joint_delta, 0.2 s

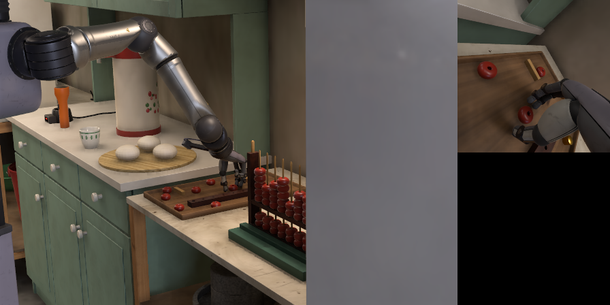R joints 99 -1 -32 90 -41 39 56, 519 -320 21, 0 0 -100, 100 -9 0, 39, tips 13 13 105, 20 65 105, 5 65 105, -9 34 56. Torso joints 826. Base. Camera -1053 -1510 628, 77 59 -25, 60 -80 -3

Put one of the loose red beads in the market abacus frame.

R500500500500500500500490t500506500i500495500m500495500r500501499 B500500500
